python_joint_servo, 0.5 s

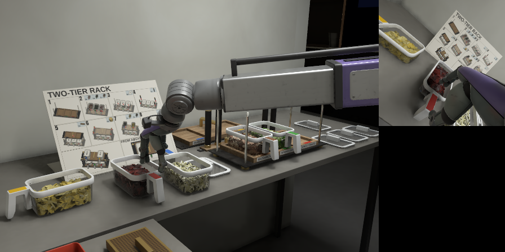R joints -69 83 214 -30 -58 55, 392 707 908, 1 0 -100, 91 42 1, 68, tips 15 7 121, 24 89 123, 7 89 123, -9 31 78, -19 32 70. Torso joints 692. Base. Camera -539 804 1274, 94 -20 -27, -21 -98 0
arm.servo_j([-1.207, 1.450, 0.214, -0.527, -1.015, 0.959])
arm.gripper.move(0.068)
arm.move_thumb(0.015, 0.007, 0.121)
arm.move_index(0.024, 0.089, 0.123)
arm.move_middle(0.007, 0.089, 0.123)
arm.move_ring(-0.009, 0.031, 0.078)
arm.move_little(-0.019, 0.032, 0.070)
torso.move(0.692)
base.move(0.000, 0.000, 0.000)

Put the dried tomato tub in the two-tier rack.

arm.servo_j([-1.211, 1.401, 0.216, -0.538, -0.980, 0.999])
arm.gripper.move(0.064)
arm.move_thumb(0.015, 0.010, 0.122)
arm.move_index(0.024, 0.086, 0.123)
arm.move_middle(0.007, 0.084, 0.123)
arm.move_ring(-0.009, 0.031, 0.077)
arm.move_little(-0.018, 0.032, 0.070)
